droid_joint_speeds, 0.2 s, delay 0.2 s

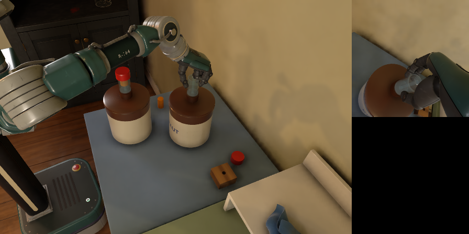R joints -17 134 24 89 113 -59 31, 565 -338 994, 0 0 -100, 98 -18 0, 28, tips 15 24 124, 24 67 125, 6 69 125, -10 43 56, -22 42 51. Torso joints 445. Camera 200 -848 1491, 35 59 -72, 87 -50 1

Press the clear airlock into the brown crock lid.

[0.01, 0.01, 0.00, 0.01, 0.00, -0.01, 0.01, 0.86, 0.000, 0.000, 0.000, 0.000, 0.000, 0.000, 0.000, 0.000, 0.000, 0.000, 0.000, 0.000, 0.000, 0.000, 0.000, 0.001]
